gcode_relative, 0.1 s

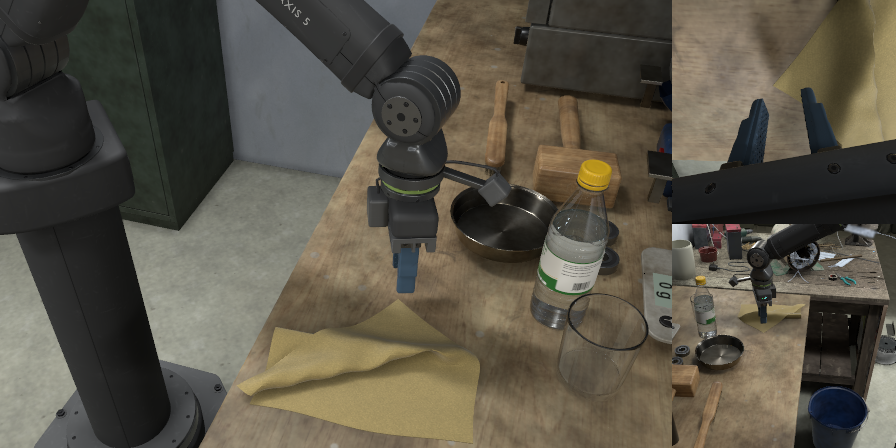R 525 333 62, 2 -1 -100, 90 -43 3, 34. Camera 1010 -9 608, -69 36 -63, 46 89 -1

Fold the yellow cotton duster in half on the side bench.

G91 G1 X-0.4 Y-0.9 Z-10.0 A0.0 B0.0 C-2.0 S33.9
